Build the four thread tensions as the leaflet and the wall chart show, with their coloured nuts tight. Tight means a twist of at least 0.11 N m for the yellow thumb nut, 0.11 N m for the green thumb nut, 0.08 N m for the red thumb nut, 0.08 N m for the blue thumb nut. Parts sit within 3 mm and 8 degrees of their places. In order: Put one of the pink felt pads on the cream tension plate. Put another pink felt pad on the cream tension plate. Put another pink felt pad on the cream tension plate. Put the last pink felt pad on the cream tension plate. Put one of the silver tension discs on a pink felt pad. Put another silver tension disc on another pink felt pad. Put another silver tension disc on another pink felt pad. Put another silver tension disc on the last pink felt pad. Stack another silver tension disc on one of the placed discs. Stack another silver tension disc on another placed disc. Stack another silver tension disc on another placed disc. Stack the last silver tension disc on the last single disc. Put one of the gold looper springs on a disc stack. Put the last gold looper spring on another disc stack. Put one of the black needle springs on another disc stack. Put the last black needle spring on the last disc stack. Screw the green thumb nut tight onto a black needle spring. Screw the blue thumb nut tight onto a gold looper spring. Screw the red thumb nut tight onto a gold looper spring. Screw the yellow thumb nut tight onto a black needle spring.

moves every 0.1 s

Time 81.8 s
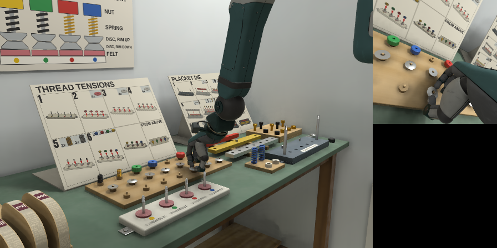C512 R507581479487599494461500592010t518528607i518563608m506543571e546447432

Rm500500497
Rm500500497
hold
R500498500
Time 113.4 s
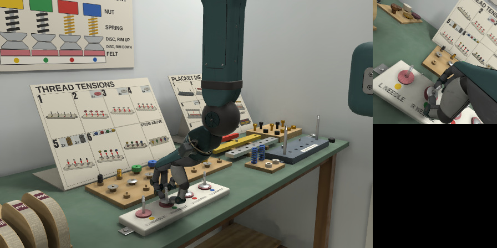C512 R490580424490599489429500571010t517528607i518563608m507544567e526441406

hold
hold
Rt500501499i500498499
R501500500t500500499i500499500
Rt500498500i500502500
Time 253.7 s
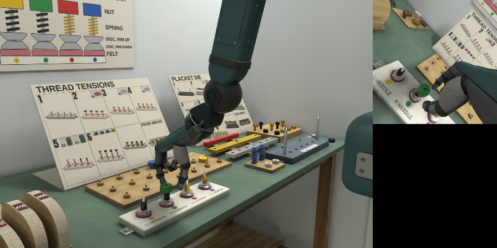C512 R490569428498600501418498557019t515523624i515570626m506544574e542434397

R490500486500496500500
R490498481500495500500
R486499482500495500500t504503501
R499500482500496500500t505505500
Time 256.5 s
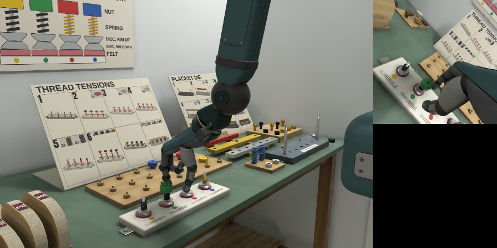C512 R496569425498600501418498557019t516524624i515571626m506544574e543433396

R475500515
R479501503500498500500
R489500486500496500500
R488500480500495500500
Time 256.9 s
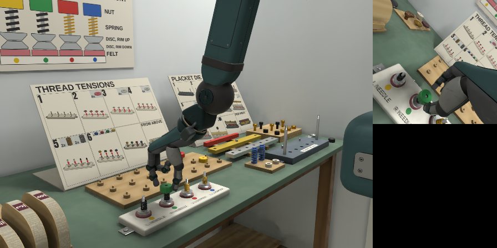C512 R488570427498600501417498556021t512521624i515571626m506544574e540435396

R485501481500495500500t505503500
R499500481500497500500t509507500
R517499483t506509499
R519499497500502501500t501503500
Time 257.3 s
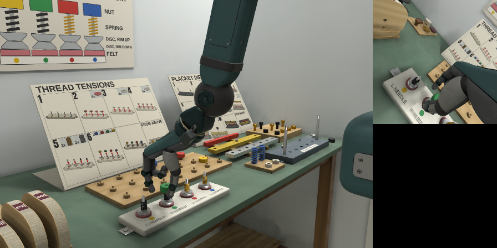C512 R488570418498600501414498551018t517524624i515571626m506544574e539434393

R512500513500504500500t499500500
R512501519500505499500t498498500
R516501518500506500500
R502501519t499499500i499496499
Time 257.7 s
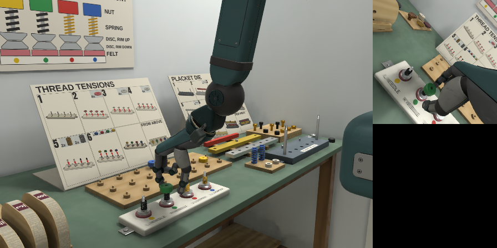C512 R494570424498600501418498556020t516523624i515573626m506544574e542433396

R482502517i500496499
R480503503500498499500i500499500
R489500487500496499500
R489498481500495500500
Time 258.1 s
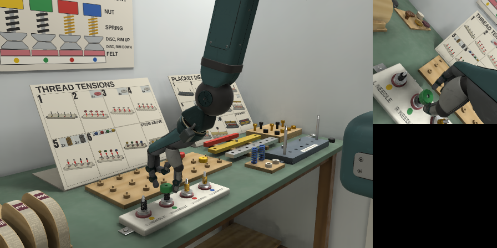C512 R488570426499600501416498555022t510520624i515570625m506544574e540435396

R484498483500495501500t506504500
R493499489t508507500
R507500495501498500500t505509499
R513500501506492497500t501503500
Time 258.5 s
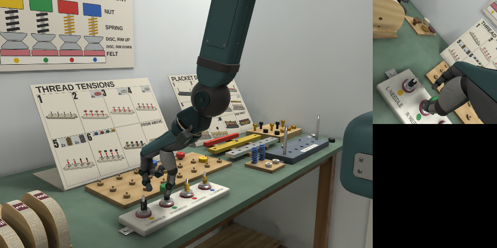C512 R485570421498600501414498551019t516523625i515570626m506544574e539435394

R511500506512484494500t499500500
R506500504516479494500
R503499499516479495500t499499500
R502499498510486497500t499499500
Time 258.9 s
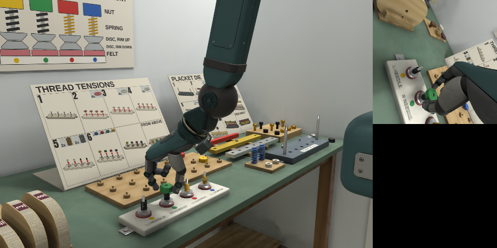C512 R489570423503597523403498525018t516524625i515570626m506544574e539434393

R500500499504495499500
hold
R500500500
Rt500505500i500494500
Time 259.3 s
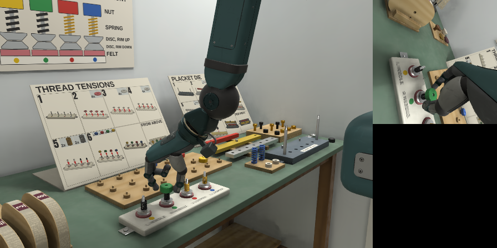C512 R489570423503596527402498520019t515523625i515570626m506544574e539435393

hold
Rt500505500i500494500
Rt500501499i500498499
Rt500510497i501490497m500500499
Rt501518495i503482494m500500497
Rt502524493i504477492
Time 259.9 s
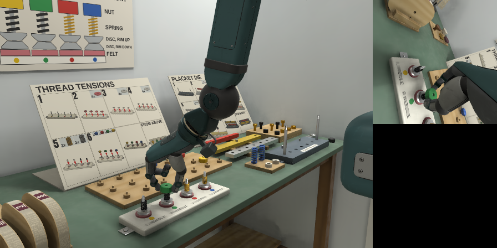C512 R489570423503596526402498520011t515528624i515565625m506544572e539435393

Rm500500497
R500500501499501500500i503477492m500500497
R500500501496506501500t503523492m500500497
R500500502492511502500m500500497
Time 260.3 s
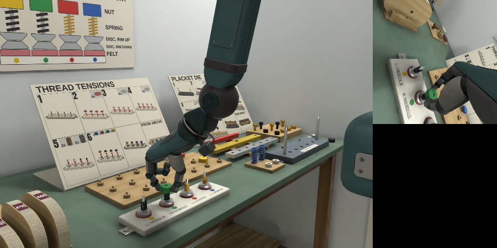C512 R489570422503597522403498526011t513528624i515564625m507544569e539434393

R500499503490513503500
R500499503490514503500t505523492m500500497
R501499504491514504500
R502499504491514504500t507524492i504479492m500500497
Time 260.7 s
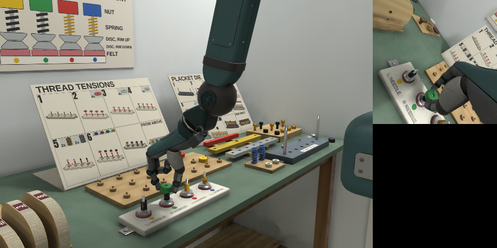C512 R489570423501600507411498545012t512527624i515564625m507544565e540434394

R502500503491514504500
R503500503491514505500
R503500502492514506500t508524492m500501498
R503500502492514506500
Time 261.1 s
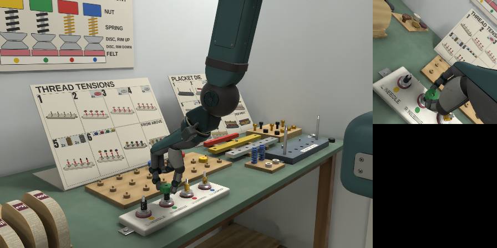C512 R489570423493600495422498563011t512528624i517564625m507545563e540434395

R503500502492514506500
R503499502493514507500
R503500501493514508500t511523493
R503500501493513507500
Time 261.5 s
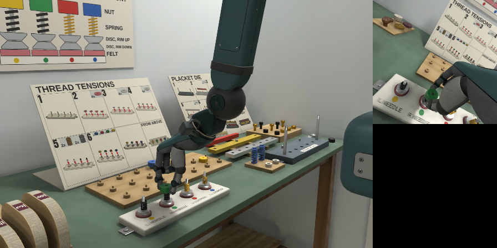C512 R489570423481597487437498577010t511530624i517564625m507545562e540435396

R503500501496508504500
hold
Rt513522493
hold
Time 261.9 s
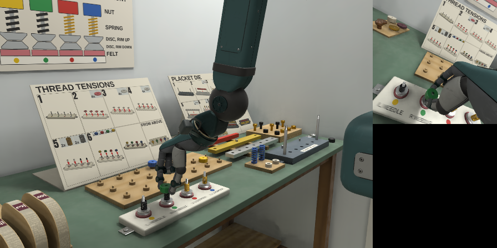C512 R490570423478596485440498580010t512530624i517564625m507545562e540435397

hold
Rt506511497i500488496
Rt499500500i500499500
Rt499498500i500502500
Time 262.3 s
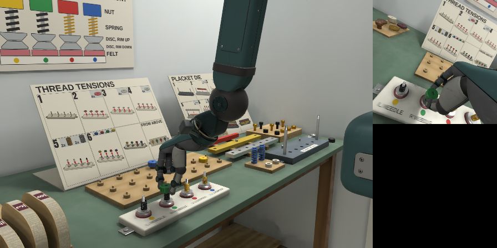C512 R490570423478596486440498580012t511529624i517566626m507545562e540435397

Rt500496500i501504500
Rt501491500i500507500m500499503
Rt502492500i499507499m500499506
Rt502495501i498504500
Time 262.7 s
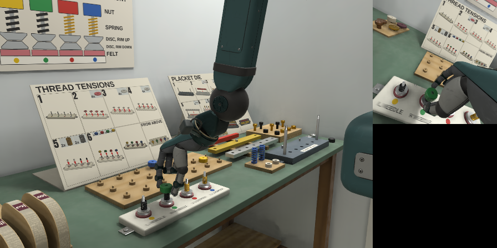C512 R490570423478596485440498580023t513521624i517573625m507544567e540435397

Rt502499501m500500506
Rt502500500m500500506
hold
R500494500
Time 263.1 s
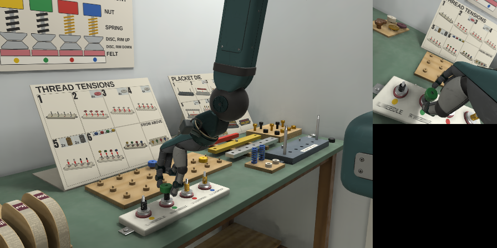C512 R490570423478596485440498580023t515520624i516574626m507544573e540435397

R500485501m500500501
R498482510501500499500
R494486526502500498500
R490492539503500497500
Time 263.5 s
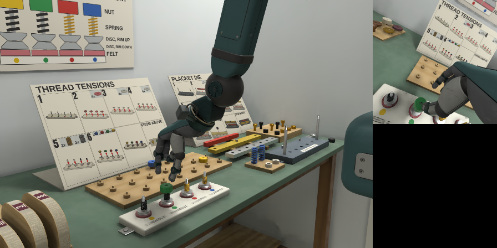C512 R488563431480597488440498580023t515520624i516574626m507544574e544432396

R490497546504500496500
R489501549504499495500
R488502550504499495500
R488502550504499496500
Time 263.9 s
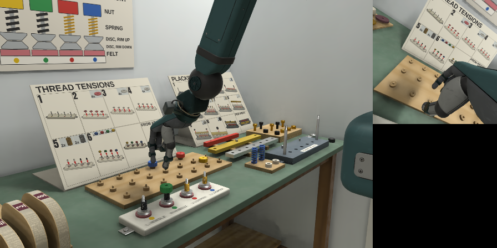C512 R483564451487599493439498579023t515520624i516574626m507544574e544436404

R489502548504498496500
R490502548504497496500
R490503549504497496500
R489505549504497496500
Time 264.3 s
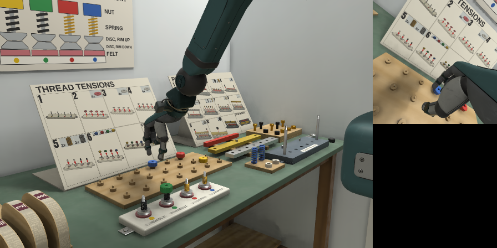C512 R479565472494600498436498577023t515520624i516574626m507544574e543445412

R490506546504497496500
R492507537503498497500
R494511525502499498500
R497511514502499499500
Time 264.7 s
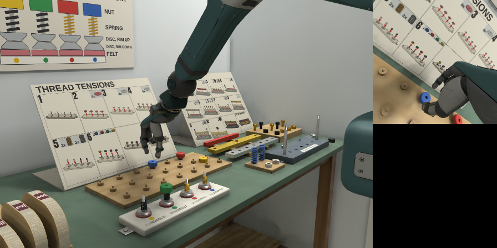C512 R475569486499600500434499575023t515520624i516574626m507544574e541456418

hold
R500500501
hold
hold
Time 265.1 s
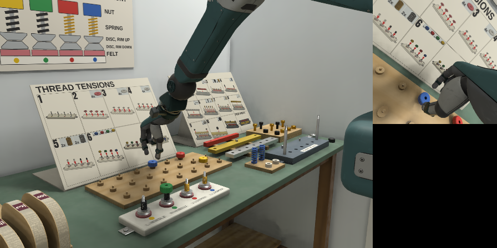C512 R475570487499600501433498575023t515520624i516574626m507544574e541458419

R500506499
R500511499
R500513500
R501511500
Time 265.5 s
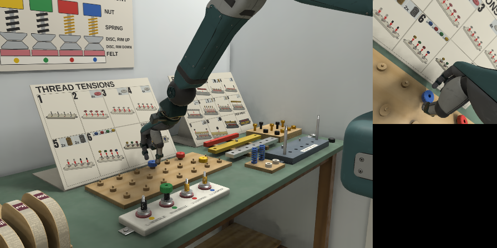C512 R475574487499600501433498575023t515520624i516574626m507544574e540460420

R501508500
R501506499
R500503500
hold
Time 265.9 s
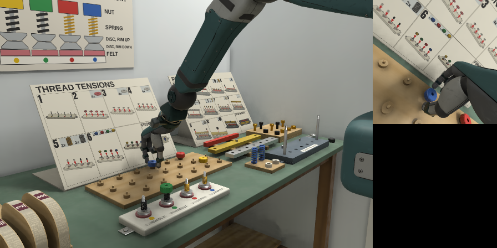C512 R476576487499600501433498575023t515520624i516574626m507544574e540462421

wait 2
Rt500504500i499494499
hold
Rt500504500i500495500
Rt500503500i500496500
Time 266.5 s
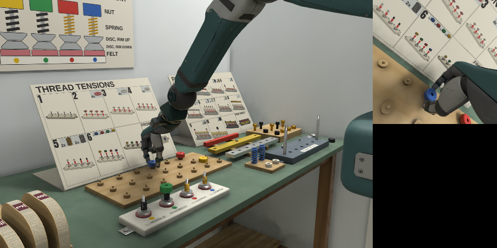C512 R476576487499600502433498575017t515524624i515568625m507544574e540462421

Rt500503500i500496500
Rt500504500i500495500
Rt500501500i500501500
Rt500503499i501497499
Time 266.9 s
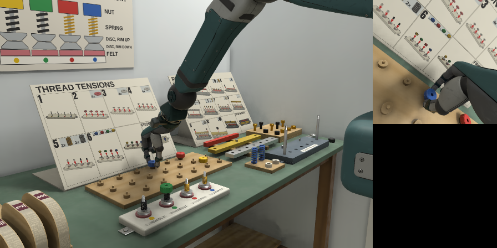C512 R476576487499600502433498575014t515526624i515566626m507544574e540462421

Rt500506498i501493498m500500497
Ri501492498
Rt501506499m500500497
Rm500500497
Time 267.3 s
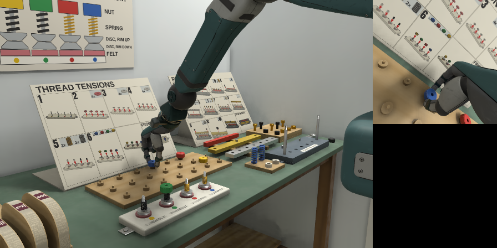C512 R476576487499600502433498575013t515527624i515565625m507544571e540462421

Rt501507499m500500497
Rm500500497
Rm500500497
R500498500
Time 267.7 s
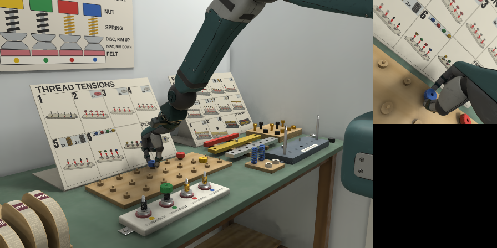C512 R476576487499600502433498575012t515527624i515565625m507544567e540462421

R500495500m500500497
R500490499
R502484498
R508482491m500501498
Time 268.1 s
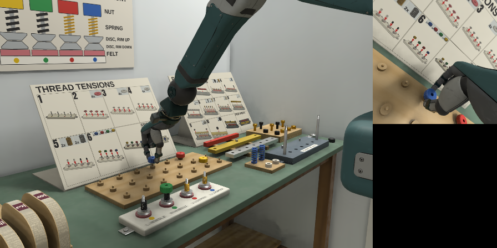C512 R476573487499600502433498575012t515527624i515565625m507544564e541458420

R517483481
R524486472
R529489467
R531492466499500499500
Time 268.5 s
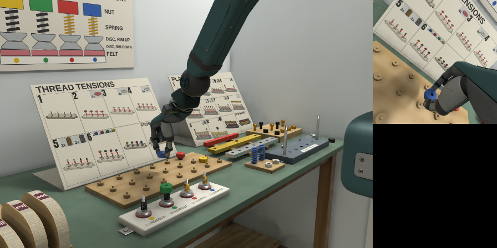C512 R485566476498600502433497575013t515527624i515565625m507545563e545445414

R533494466
R534496465
R535498465
R534501466
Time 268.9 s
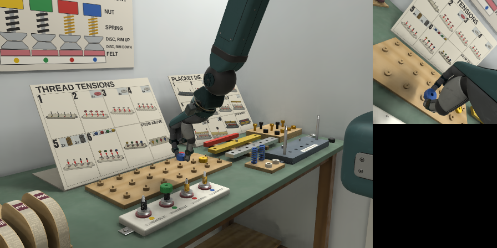C512 R498564463499600502433498575013t515527624i515565625m507545563e551435408

R532503468
R526504474500501500500
R519504480
R511504487
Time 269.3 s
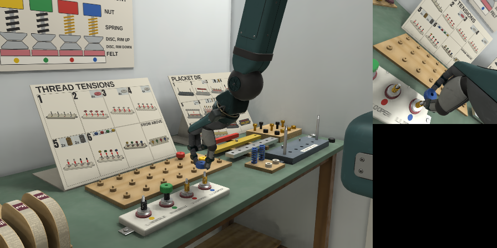C512 R511565449498600502434497575013t515527624i515564625m507545563e554431405

hold
hold
hold
hold
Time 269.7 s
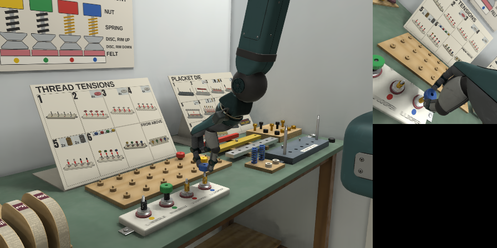C512 R512566448498600502434498575013t515527624i515564625m507545563e554431405

hold
hold
R500500500500500500500t502507499
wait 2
R501499500499501500500
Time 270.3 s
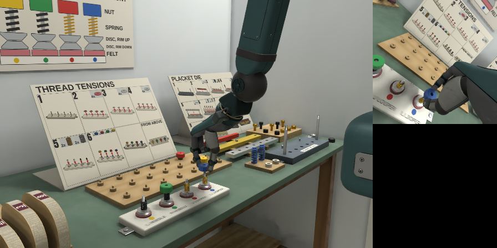C512 R512566448499600502434498575013t516527624i515565625m507545563e554431405

R501499499499502501500
hold
R500500500
hold
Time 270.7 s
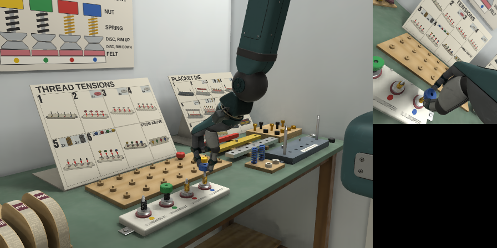C512 R512565447498600501435498576013t516527624i515565625m507545563e554430405

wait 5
R500501500
R500502500
R500503500e500503500
R500504500e501504499
